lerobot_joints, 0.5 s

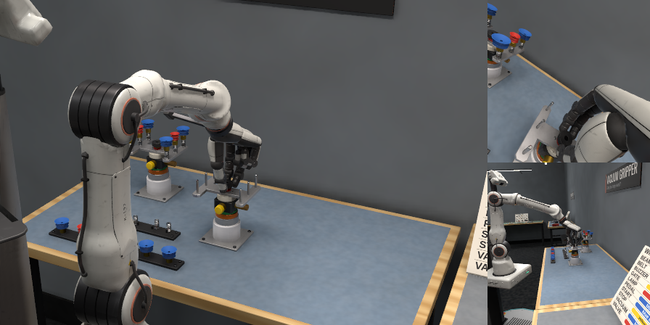R joints -27 -4 114 -16 39 0, 546 260 164, -1 0 -100, 93 36 0, 19, tips 21 45 177, 34 86 178, 9 84 177, -15 61 79, -32 59 72. Torso joints 405. Camera -455 -955 917, 60 69 -41, 76 -65 1
{"j1.pos": -27.2, "j2.pos": -3.5, "j3.pos": 113.7, "j4.pos": -16.1, "j5.pos": 38.6, "j6.pos": 0.2, "grip.pos": 14, "thumb_x.pos": 21.1, "thumb_y.pos": 44.8, "thumb_z.pos": 176.6, "index_x.pos": 33.8, "index_y.pos": 86.0, "index_z.pos": 178.0, "middle_x.pos": 8.9, "middle_y.pos": 84.4, "middle_z.pos": 177.3, "ring_x.pos": -14.7, "ring_y.pos": 61.1, "ring_z.pos": 79.3, "little_x.pos": -31.7, "little_y.pos": 59.3, "little_z.pos": 72.1, "t1.pos": 404.9}

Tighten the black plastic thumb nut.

{"j1.pos": -28.7, "j2.pos": -3.4, "j3.pos": 113.3, "j4.pos": -22.9, "j5.pos": 40.2, "j6.pos": 10.0, "grip.pos": 3, "thumb_x.pos": 25.8, "thumb_y.pos": 73.7, "thumb_z.pos": 166.6, "index_x.pos": 31.1, "index_y.pos": 71.8, "index_z.pos": 173.2, "middle_x.pos": 8.6, "middle_y.pos": 73.2, "middle_z.pos": 172.4, "ring_x.pos": -15.0, "ring_y.pos": 61.5, "ring_z.pos": 79.1, "little_x.pos": -31.2, "little_y.pos": 59.3, "little_z.pos": 72.0, "t1.pos": 405.1}
